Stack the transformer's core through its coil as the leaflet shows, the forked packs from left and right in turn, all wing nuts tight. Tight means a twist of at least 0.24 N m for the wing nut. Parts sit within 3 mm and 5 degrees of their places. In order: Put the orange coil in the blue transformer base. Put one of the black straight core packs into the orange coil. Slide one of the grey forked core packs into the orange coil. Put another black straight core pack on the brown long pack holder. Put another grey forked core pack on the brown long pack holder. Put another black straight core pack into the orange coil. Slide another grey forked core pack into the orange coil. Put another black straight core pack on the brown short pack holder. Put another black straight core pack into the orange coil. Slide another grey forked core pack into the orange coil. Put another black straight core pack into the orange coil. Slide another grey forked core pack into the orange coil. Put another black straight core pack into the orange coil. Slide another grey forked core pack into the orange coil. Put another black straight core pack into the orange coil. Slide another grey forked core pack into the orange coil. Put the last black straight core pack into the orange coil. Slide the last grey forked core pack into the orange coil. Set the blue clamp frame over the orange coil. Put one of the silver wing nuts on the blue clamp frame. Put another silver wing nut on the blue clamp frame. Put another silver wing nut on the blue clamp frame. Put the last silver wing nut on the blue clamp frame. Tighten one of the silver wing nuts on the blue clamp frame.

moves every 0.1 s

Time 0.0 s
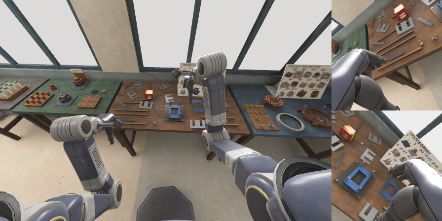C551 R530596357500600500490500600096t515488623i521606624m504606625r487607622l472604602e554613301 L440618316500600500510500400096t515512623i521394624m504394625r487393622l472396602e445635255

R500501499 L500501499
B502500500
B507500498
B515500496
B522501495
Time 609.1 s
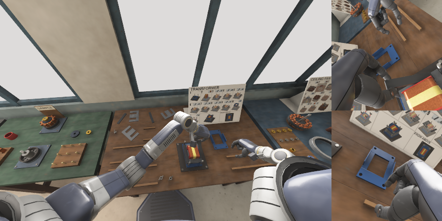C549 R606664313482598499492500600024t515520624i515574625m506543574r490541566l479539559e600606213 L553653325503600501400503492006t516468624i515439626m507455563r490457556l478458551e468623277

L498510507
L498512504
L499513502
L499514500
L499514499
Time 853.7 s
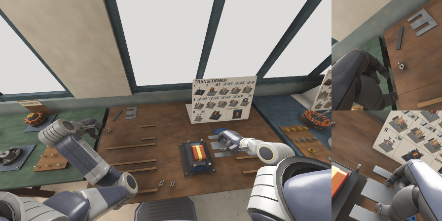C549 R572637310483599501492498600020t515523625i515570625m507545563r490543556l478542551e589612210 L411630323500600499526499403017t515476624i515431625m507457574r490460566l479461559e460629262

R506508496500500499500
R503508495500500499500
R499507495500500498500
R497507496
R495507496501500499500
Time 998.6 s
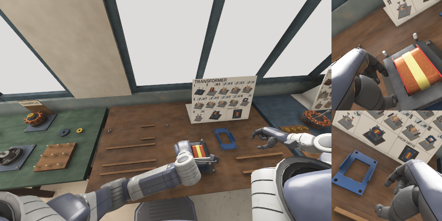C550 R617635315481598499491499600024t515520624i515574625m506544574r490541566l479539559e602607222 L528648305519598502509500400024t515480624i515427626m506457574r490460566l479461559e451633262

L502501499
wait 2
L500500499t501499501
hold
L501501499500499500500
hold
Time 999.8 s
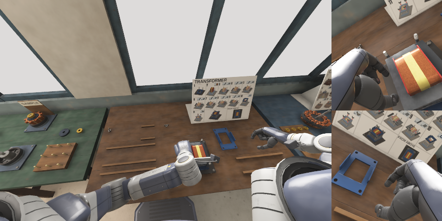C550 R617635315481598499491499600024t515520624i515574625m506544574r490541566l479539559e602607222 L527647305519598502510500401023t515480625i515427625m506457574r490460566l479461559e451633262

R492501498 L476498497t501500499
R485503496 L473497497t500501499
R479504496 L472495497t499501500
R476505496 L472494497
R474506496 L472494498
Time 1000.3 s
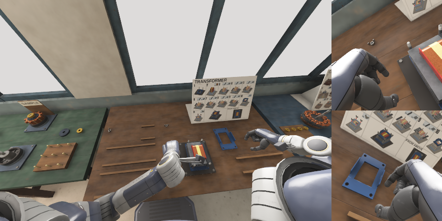C550 R607637314481598499491499600024t515520624i515574625m506544574r490541566l479539559e598610219 L512644303519598502510500401024t515480624i515427625m506457574r490460566l479461559e445636249

R473506496 L472495498500501500500
R473507497 L472495498
R473507497 L472495498
R473506496 L473495498
R473505495 L477496498
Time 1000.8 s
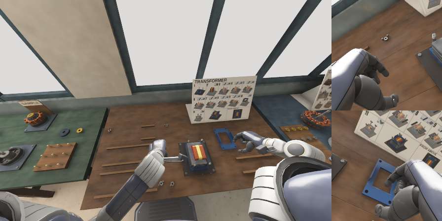C549 R593641313481598499491499600024t515520624i515574625m506544574r490541566l479539559e590614216 L498641303519598502509500400024t515480624i515427625m506457574r490460566l479461559e442636233

R474506495 L482497499
R474506495 L488498499
R474506495 L493500499
R474507496
R474508496
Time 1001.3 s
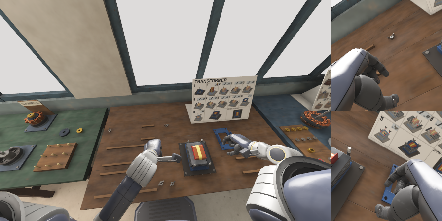C549 R579643310481598499491499600024t515520624i515574625m506544574r490541566l479539559e582617213 L494640303519598502509500400024t515480624i515427625m506457574r490460566l479461559e442635229

R473508496
R473508496500499500500
R474507496
R476508497
R478509498
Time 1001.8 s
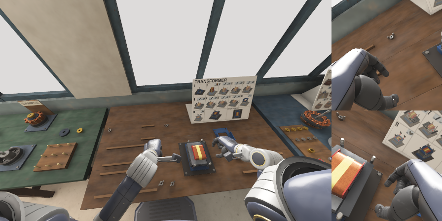C549 R565646309481598499490499599024t515520624i515574625m506544574r490541566l479539559e577618209 L494640303519598502509500400024t515480624i515427625m506457574r490460566l479461559e442635229

R483507498
R489504498
R494503498
hold
hold
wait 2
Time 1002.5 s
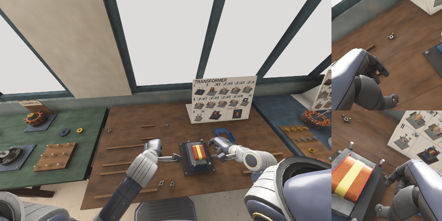C549 R561647308481598499490499599024t515520624i515574625m506544574r490541566l479539559e576617208 L494640303519598502509500400024t515480624i515427625m506457574r490460566l479461559e442635229

hold
R500505500 L500504499
hold
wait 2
R499502499
R498502499
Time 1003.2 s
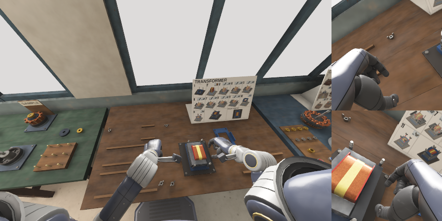C549 R561648308481598499490499599024t515520624i515574625m506544574r490541566l479539559e576617208 L494640303519598502509500400024t515480624i515427625m506457574r490460566l479461559e442635229

R497503499
R496503499 L500503500
R496503499
R496503499
R496503499
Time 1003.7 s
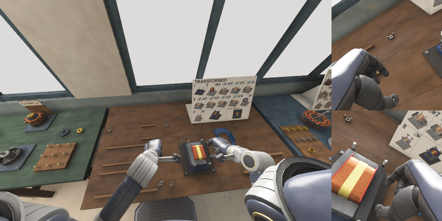C549 R559648308481598499490499599024t515520624i515574625m506544574r490541566l479539559e576617208 L494640303519598502509500400024t515480624i515427625m506457574r490460566l479461559e442635229

R495502499 L499503499
R495502499
R496503499
R497503499
R497502499
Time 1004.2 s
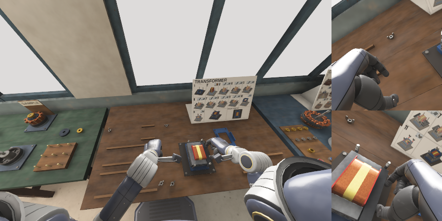C549 R557648308481598499490499599024t515520624i515574625m506544574r490541566l479539559e575617208 L494640303519598502509500400024t515480624i515427625m506457574r490460566l479461559e442635228

hold
hold
R506501500
R514499501t500495500i499505500
R518499503500496499500t500486500i499514500
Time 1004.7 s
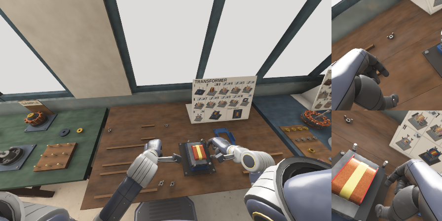C549 R560647308481598499490499599025t515519624i515575625m506544574r490541566l479539559e575617208 L494640303519598502509500400024t515480624i515427625m506457574r490460566l479461559e442635228

R519499506500492499500t500479500i500521500e512504514
R517498509501488498500t500475499i500525499
R515497510501486498500t501480499i501518499
R514496510501484498500i500510498
R514496509501484498500t500496499
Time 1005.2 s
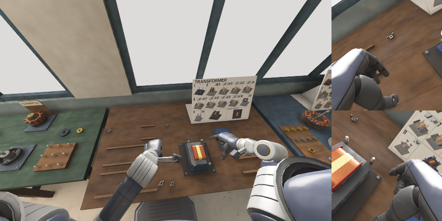C549 R571642310485599496467499594070t515489623i515605624m506544574r490541566l479539559e586618216 L495638300519598502510500400024t515480624i515427625m506457574r490460566l479461559e443633225

R514498509501484497500i500501500
R514498509501484497500
R514498510501484498500
R514498509501484498500
R513497509501484497500
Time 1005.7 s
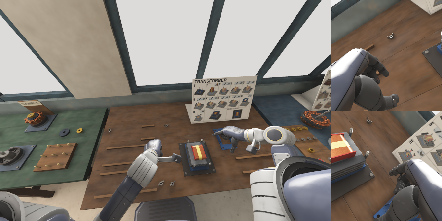C549 R579640316491599493439500579071t515488623i515605624m506544574r490541566l479539559e600613227 L495638300519598502510500400024t515480624i515427625m506457574r490460566l479461559e443633225

R513498508501484497500
R510501508502484499500
R508503508502484500500
R507505508502484499500
R507505507502484499500
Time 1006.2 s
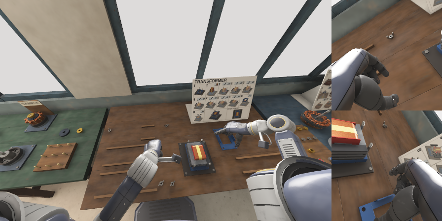C549 R585640321495600494418499557071t515488623i515606624m506544574r490541566l479539559e609607237 L495639300519598502510500400024t515480624i515427625m506457574r490460566l479461559e443633225

R508504507502484499500
R508505508501484499500
R508504508502484499500
R508504508502484500500
R508505507502484500500
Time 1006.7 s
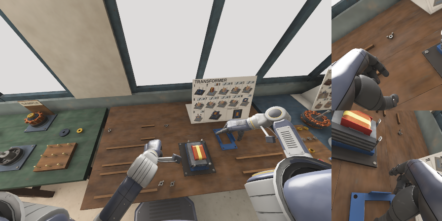C549 R590642326498600496404499529071t515488623i515606624m506544574r490541566l479539559e614602248 L495639300519598502510500400024t515480624i515427625m506457574r490460566l479461559e443633224

R507505507502484499500
R507505507501484499500
R507504507501484499500
R507504507502486499500
R507504506502487499500
